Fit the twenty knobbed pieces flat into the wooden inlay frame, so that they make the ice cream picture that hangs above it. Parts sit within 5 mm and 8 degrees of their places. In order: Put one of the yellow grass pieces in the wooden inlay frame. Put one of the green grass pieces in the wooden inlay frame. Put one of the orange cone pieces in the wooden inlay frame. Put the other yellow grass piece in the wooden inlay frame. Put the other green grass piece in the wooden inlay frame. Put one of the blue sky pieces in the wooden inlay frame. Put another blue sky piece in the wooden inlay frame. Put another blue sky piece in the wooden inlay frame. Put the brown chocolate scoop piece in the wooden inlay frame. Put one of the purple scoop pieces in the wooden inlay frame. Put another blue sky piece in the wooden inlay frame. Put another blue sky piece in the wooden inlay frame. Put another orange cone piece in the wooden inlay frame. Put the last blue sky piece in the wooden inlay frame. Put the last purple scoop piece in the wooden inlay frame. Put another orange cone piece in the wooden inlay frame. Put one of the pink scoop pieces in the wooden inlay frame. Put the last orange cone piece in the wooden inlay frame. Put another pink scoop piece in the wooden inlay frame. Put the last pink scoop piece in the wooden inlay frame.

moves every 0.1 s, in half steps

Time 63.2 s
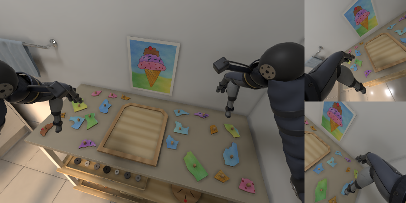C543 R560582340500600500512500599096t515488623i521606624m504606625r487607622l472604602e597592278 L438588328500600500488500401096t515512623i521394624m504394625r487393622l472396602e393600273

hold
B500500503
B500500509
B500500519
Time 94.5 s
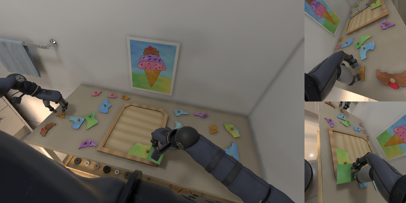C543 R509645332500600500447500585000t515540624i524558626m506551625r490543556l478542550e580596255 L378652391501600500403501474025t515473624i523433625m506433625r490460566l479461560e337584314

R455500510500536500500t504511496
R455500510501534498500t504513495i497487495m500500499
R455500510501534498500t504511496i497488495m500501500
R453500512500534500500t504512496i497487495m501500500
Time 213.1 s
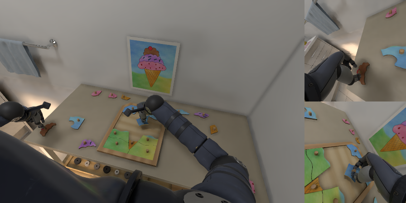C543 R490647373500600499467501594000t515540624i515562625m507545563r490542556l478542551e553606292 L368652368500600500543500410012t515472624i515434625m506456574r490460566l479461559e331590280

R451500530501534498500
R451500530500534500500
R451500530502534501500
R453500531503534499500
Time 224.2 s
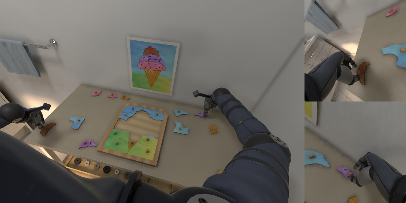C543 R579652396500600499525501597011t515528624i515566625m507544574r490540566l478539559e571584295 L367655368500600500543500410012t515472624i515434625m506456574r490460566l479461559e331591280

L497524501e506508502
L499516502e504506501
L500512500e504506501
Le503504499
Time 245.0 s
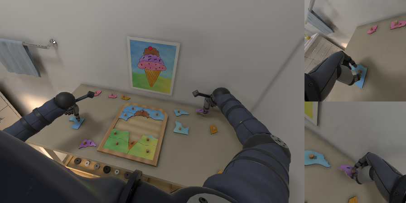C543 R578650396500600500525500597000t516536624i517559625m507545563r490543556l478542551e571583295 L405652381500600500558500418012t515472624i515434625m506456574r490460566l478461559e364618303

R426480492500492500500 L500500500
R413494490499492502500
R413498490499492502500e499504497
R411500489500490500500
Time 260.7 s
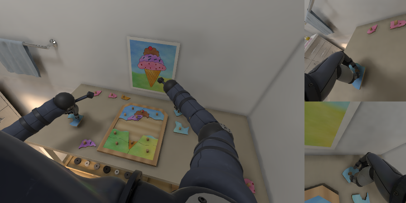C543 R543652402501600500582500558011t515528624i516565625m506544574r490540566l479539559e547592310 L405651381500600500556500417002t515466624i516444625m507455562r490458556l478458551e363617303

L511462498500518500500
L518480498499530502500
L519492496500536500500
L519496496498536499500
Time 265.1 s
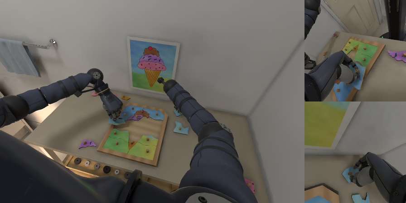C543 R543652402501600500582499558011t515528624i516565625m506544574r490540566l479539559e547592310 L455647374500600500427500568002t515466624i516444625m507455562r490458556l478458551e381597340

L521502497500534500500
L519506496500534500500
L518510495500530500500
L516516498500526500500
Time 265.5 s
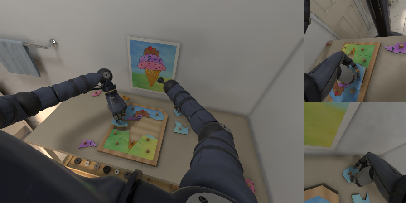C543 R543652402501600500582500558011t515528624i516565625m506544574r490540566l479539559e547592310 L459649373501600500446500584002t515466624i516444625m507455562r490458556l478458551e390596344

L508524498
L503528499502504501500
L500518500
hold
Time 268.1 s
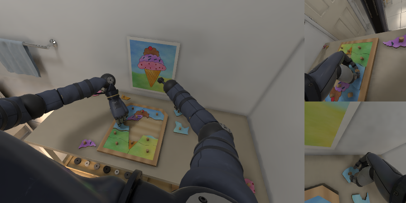C543 R543652402501600500582500558011t515528624i516565625m506544574r490540566l479539559e547592310 L461655372503600500450501587002t515466624i516444625m507455562r490458556l478458551e394598343

L501508498
L500508500
L500506500
hold
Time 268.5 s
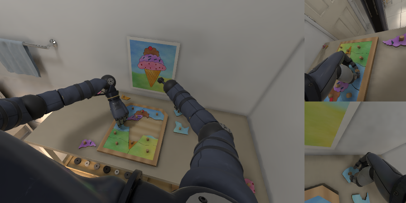C543 R543652402501600500582500558011t515528624i516565625m506544574r490540566l479539559e547592310 L461657372503600500450501587002t515466624i516444625m507455562r490458556l478458551e395598343

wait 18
Lt500495499i501504499
Lt501500500i500501500
Lt500502500i500499500
Lt500503500i499497500
Lt500504500i500496500
Lt500505500i499492500m500500502r500501502l500501501
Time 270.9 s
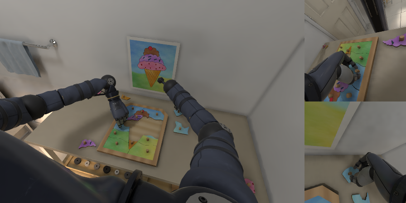C543 R543652402501600500582500558011t515528624i516565625m506544574r490540566l479539559e547592310 L461657372503600500450501587007t515470624i516440626m507455562r490458556l478458551e395598343

Lt500503500m500503504r501503503l500501503
Lt500501500m500500506r500501506l500501503
Lm500502505r500501504l501502506
Lm499500506r500500503l500500503
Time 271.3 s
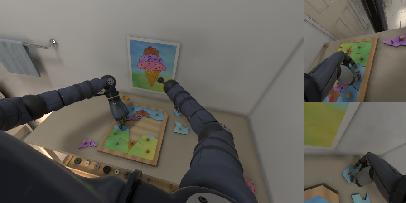C543 R543652402501600500582500558011t515528624i516565625m506544574r490540566l479539559e547592310 L461657372503600500450501587012t515472624i515434626m507457569r490460562l478460556e395598343

Lm499500505r500500502l500500503
Lm499499504r500500502l500500502
Lm500500502r500500502
Lm500500502r500500502
Lr500500502l501500501
Lr500500502
hold
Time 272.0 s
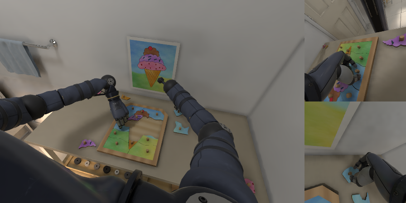C543 R543652402501600500582500558011t515528624i516565625m506544574r490540566l479539559e547592310 L461657372503600500450501587012t515472624i515434626m506457574r490460565l479461559e395598343

L500492500
L500480500
L501464503
L500450507498496499500e487480513
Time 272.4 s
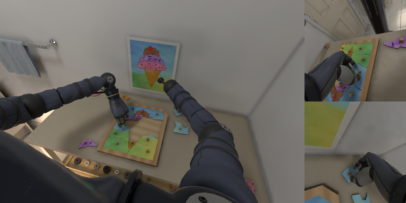C543 R543652402501600500582500558011t515528624i516565625m506544574r490540566l479539559e547592310 L461652372503600500450501587012t515472624i515434626m506457574r490460566l479460559e394597343

L500454514498486499500
L498472528500474500500
L498490535500468500500
L496498538498466499500
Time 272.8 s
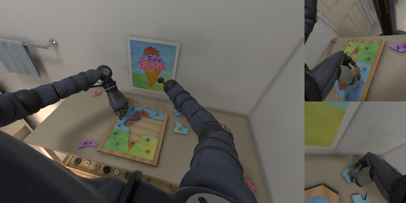C543 R543652402501600500582500558011t515528624i516565625m506544574r490540566l479539559e547592310 L461645378503600500436502577012t515472624i515434626m506457574r490460566l479460559e391594345

L497500537498466499500
L499500538500466500500
L500500536500466500500
L500500536500466500500
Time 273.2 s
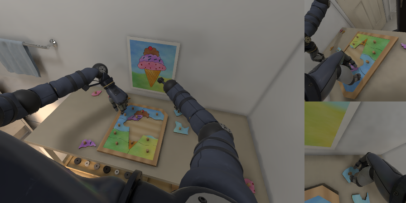C543 R543652402501600500582500558011t515528624i516565625m506544574r490540566l479539559e547592310 L461645386503600500418503558012t515472624i515434626m506457574r490460566l479460559e390594345

L497502537500466500500
L497502537500466500500
L497500537500466500500
L499498538502466501500
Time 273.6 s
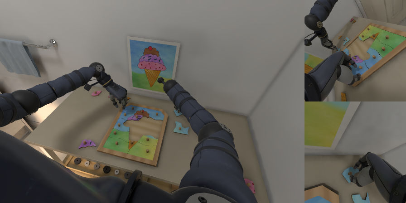C543 R543652402501600500582500558011t515528624i516565625m506544574r490540566l479539559e547592310 L460646395503600500406503534012t515472624i515434626m506457574r490460566l479460559e389595345

L499500538502466501500
L499500538500466500500
L498500539500466500500
L498498539500466500500
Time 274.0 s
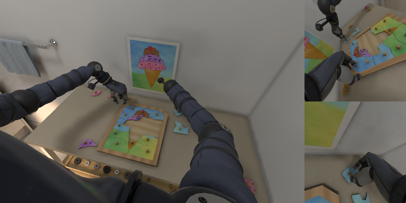C543 R543652402501600500582500558011t515528624i516565625m506544574r490540566l479539559e547592310 L460646403502600500400502509012t515472624i515434626m506457574r490460566l479460559e389594345

L497498537500466500500
L498500535502466501500
L500500536502466501500
L502500537500466500500e503492507
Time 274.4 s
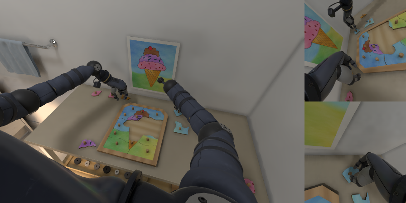C543 R543652402501600500582500558011t515528624i516565625m506544574r490540566l479539559e547592310 L459646412502600501402502482012t515472624i515434626m506457574r490460566l479460559e390594345

L499498538500466500500
L496500538500466500500
L499498538500466500500
L499498538500466500500
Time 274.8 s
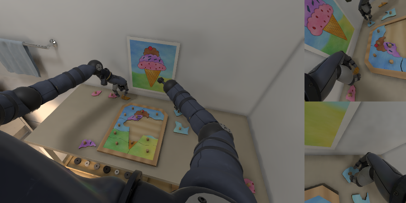C543 R543652402501600500582500558011t515528624i516565625m506544574r490540566l479539559e547592310 L459646420502600500410502457012t515472624i515434626m506457574r490460566l479460559e392592347

L499500538502466501500
L499502538501466503500
L500508536499468502500
L499516531500472500500
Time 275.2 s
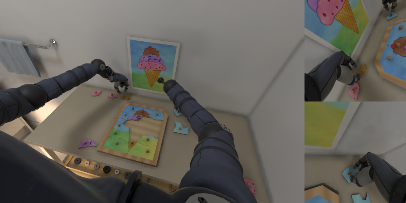C543 R543652402501600500582500558011t515528624i516565625m506544574r490540566l479539559e547592310 L459646428501600500424500436012t515472624i515434626m506457574r490460566l479460559e396591348

L499524519502480501500
L500528507
L500524500
L500510500
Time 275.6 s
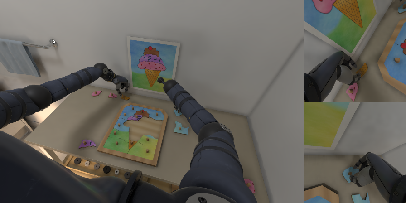C543 R543652402501600500582500558011t515528624i516565625m506544574r490540566l479539559e547592310 L459652431500600500430500429012t515472624i515434626m506457574r490460566l479460559e400592348

L500502500
hold
hold
hold
R501512498
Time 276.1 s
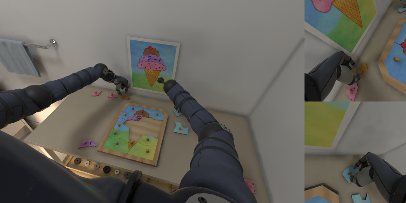C543 R543652402501600500582500558011t515528624i516565625m506544574r490540566l479539559e547592310 L459652431500600501429501429012t515472624i515434626m506457574r490460566l479460559e400592348

R503522499
R503526499
R501524498
R501518498
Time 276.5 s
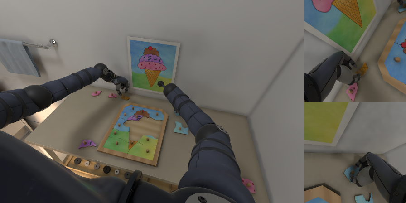C543 R544658401501600500582500558011t515528624i516565625m506544574r490540566l479539559e545594310 L459652431500600501429500429012t515472624i515434626m506457574r490460566l479460559e400592348

R501510498
R500504500
hold
hold
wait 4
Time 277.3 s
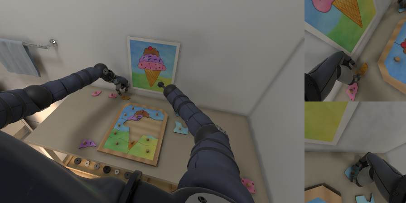C543 R544658401501600500582500558011t515528624i516565625m506544574r490540566l479539559e545594310 L459652431500600501429500429012t515472624i515434626m506457574r490460566l479460559e400592348

Rt500504500i500495500
hold
Rt500504500i500495500
Rt500504500i500495500
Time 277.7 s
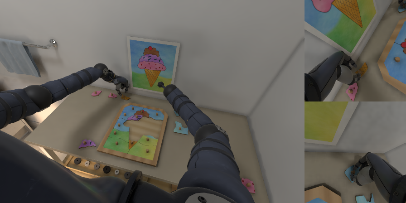C543 R544658401501600500582500558006t515532624i516561626m506544574r490540566l479539559e545594310 L459652431500600501429500429012t515472624i515434626m506457574r490460566l479460559e400592348

Ri501495500
Rt500504500i501494500
Rt500501500i500497499
Rt501505498i501494497m500500498r500500499l500500499
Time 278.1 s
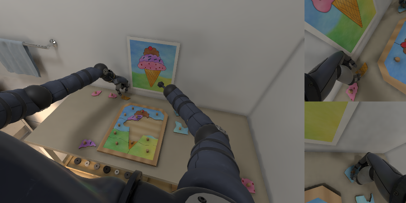C543 R544658401501600500582500558002t515533625i516557626m506544574r490540566l479539559e545594310 L459652431500600501429501429012t515472624i515434626m506457574r490460566l479460559e400592348

Rt501509497i502491496m500500497r500500497l500500497
hold
Ri501492498m500500497r500500497
R498500499m500500497r500500497l501500498
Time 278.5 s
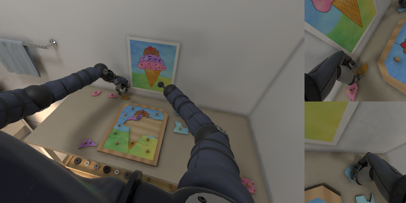C543 R544658401501600500582500558001t515534624i517557625m506544571r490540563l479540557e545594310 L459652431500600501429500429012t515472624i515434626m506457574r490460566l479460559e400592348

Rm500500497l501501498
Rm500500497r500500497l500501498
R500500500i501492497m500500497r500500497l500500498
hold
Rm500500497r500501497l500500498
hold
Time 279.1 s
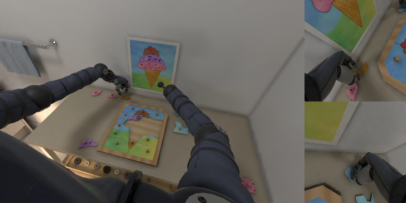C543 R544659401501600500582500558001t515534624i516556625m506544566r490540558l479540553e544594310 L459652431500600501429500429012t515472624i515434626m506457574r490460566l479460559e400592348

hold
Rt501509497m500501498r500501499l500501499
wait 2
R500486500m500500499r499502499l500501499
R500470500
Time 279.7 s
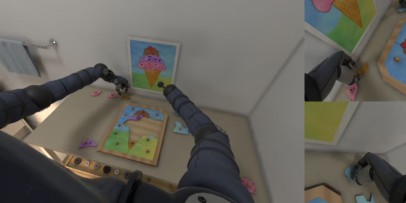C543 R544658401501600500582500558002t515534624i516556625m506545563r490542556l478541551e545594310 L459652431500600501429500429012t515472624i515434626m506457574r490460566l479460559e400592348

R500454500502498501500
R498448496500492500500e529480496
R493460493500480500500
R489478491500470500500
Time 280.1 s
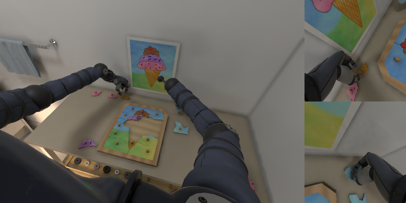C543 R543648401501600501577499564001t515534624i516557625m506545563r490543556l478542551e551591308 L459652431500600501429501429012t515472624i515434626m506457574r490460566l479460559e400591348

R486492488499466502500
R485496490499466502500
R485500490500466500500
R485500490500466500500
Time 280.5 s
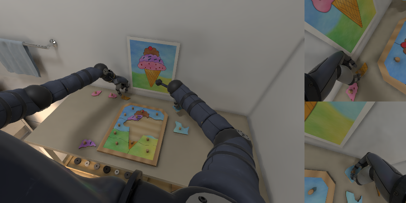C543 R540647399500600500558499582001t515534624i516557625m506545563r490543556l478542551e557591304 L459652431500600501429500429012t515472624i515434626m506457574r490460566l479460559e400591348

R486500488500466500500
R486500488500464500500
R488500489500464500500
R487500491501466503500
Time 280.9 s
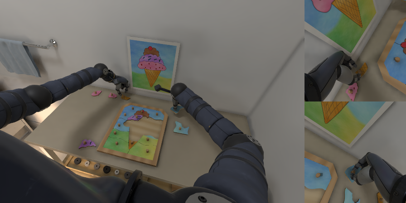C543 R537647396501600500534499594001t515534624i516557625m506545563r490543556l478542551e562591299 L459652431500600501429500429012t515472624i515434626m506457574r490460566l479460559e400591348

R485500490501466503500e522488488
R485500490500466500500
R487498491500466500500
R486500488500466500500
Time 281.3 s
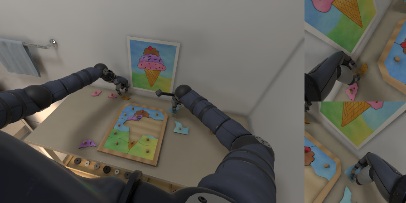C543 R533647394500600500508500600001t515534624i516557625m506545563r490543556l478542551e566589297 L459652431500600501429500429012t515472624i515434626m506457574r490460566l479460559e400592348

R486498488500466500500
R486500488500466500500
R488500489499466502500
R485500490499464502500
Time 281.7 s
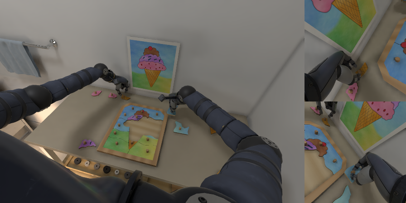C543 R530647392500600500482500598001t515534624i516557625m506545563r490543556l478542551e568587296 L459652431500600501429501429012t515472624i515434626m506457574r490460566l479460559e400592348

R485498490502464501500
R485498490502466501500
R488500489500466500500
R488500489500466500500
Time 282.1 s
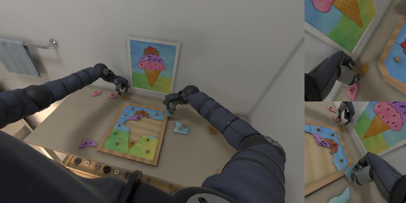C543 R527647390500600501456499590001t515534624i516557625m506545563r490543556l478542551e569586296 L459652431500600501429501429012t515472624i515434626m506457574r490460566l479460559e400592348

R485500490500466500500
R483500489500464500500
R485500490500464500500
R485500490500466500500
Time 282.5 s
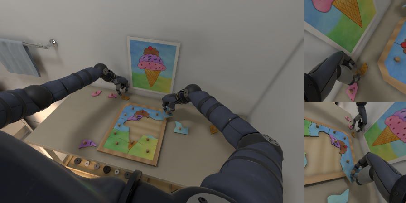C543 R524647387500600501434499575001t515534624i516557625m506545563r490543556l478542551e568586297 L459652431500600501429500429012t515472624i515434626m506457574r490460566l479460559e400592348

R485500490500466500500e491496513
R486500488499464502500
R488498489500466500500
R485500490500466500500
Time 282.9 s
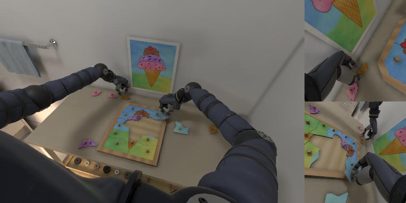C543 R521647385499600501417499555001t515534624i516557625m506545563r490543556l478542551e566586299 L459652431500600501429500429012t515472624i515434626m506457574r490460566l479460559e400592348

R485500490498464499500
R486498488498466499500
R486498488500466500500
R488500489500466500500
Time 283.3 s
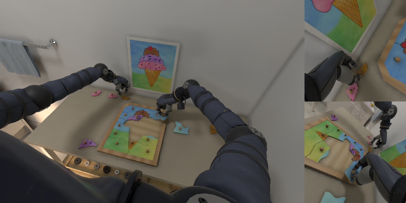C543 R517647383500600500405499531001t515534624i516557625m506545563r490543556l478542551e562586303 L459652431500600501429500429012t515472624i515434626m506457574r490460566l479460559e400592348

R485500490500466500500
R485500490500466500500
R485502490500464500500
R487504491498466499500
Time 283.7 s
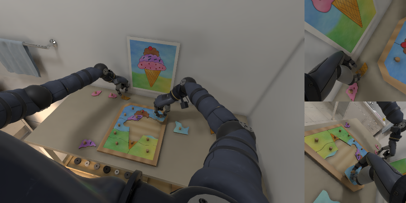C543 R514647380499600501400499504001t515534624i516557625m506545563r490543556l478542551e557586308 L459652431500600501429500429012t515472624i515434626m506457574r490460566l479460559e400592348

R488512492498470499500
R489518491500476500500
R494524494500486500500
R498528499
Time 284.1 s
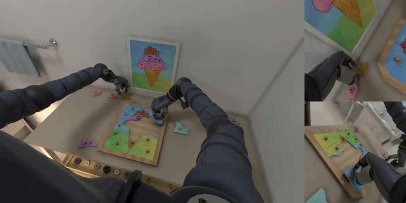C543 R512651379499600500401499487001t515534624i516557625m506545563r490543556l478542551e551586311 L459652431500600501429500429012t515472624i515434626m506457574r490460566l479460559e400592348

R500518500
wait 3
R500500500
hold
hold
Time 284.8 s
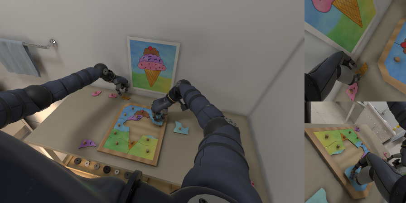C543 R512653379500600500401500487001t515534624i516557625m506545563r490543556l478542551e550587311 L459652431500600501429500429012t515472624i515434626m506457574r490460566l479460559e400592348

hold
R497500498501498503500
R496500495503496507500
R498502496
R499504497501498503500
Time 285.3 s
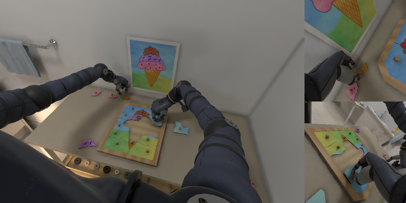C543 R512653378497600501401497485001t515534624i516557625m506545563r490543556l478542551e550588311 L459652431500600501429500429012t515472624i515434626m506457574r490460566l479460559e400592348

R500506500
R500506500
hold
R500502500
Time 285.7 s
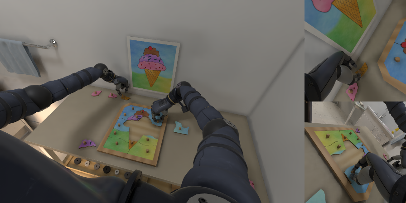C543 R511654378496600501401496484001t515534624i516557625m506545563r490543556l478542551e549589311 L459652431500600501429500429012t515472624i515434626m506457574r490460566l479460559e400592348

hold
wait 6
R501502498
R501504498
R500506500
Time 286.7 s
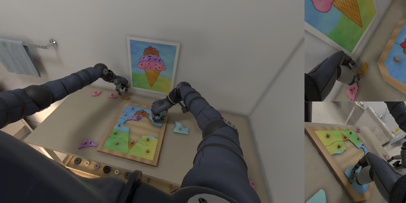C543 R512655378496600501401496484001t515534624i516557625m506545563r490543556l478542551e549589311 L459652431500600501429500429012t515472624i515434626m506457574r490460566l479460559e400592348

R498508499
R498506499
Re503494502
hold
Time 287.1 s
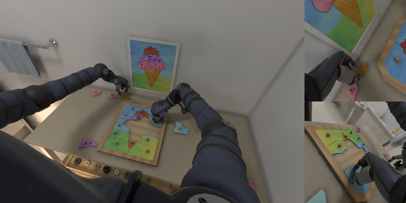C543 R511656378496600501401496484001t515534624i516557625m506545563r490543556l478542551e549589311 L459652431500600501429501429012t515472624i515434626m506457574r490460566l479460559e400592348

hold
hold
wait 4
R502500501
hold
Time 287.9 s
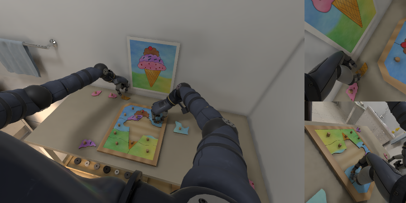C543 R512656378496600501401496484001t515534624i516557625m506545563r490543556l478542551e549588311 L459652431500600501429501429012t515472624i515434626m506457574r490460566l479460559e400592348

R501500503500502500500
hold
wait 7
Rt501504499i501496499
Rt500499500i500499500
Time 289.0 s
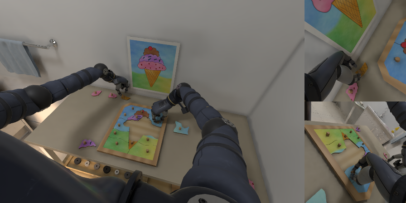C543 R512656379496600501401496485002t516534624i516557625m506545563r490543556l478542551e549588311 L459652431500600501429500429012t515472624i515434626m506457574r490460566l479460559e400592348

Rt500498500i500502500
Rt500497500i500503500
Rt500497500i499504500
Rt500495500i499507500m500500502r500499502l500499501
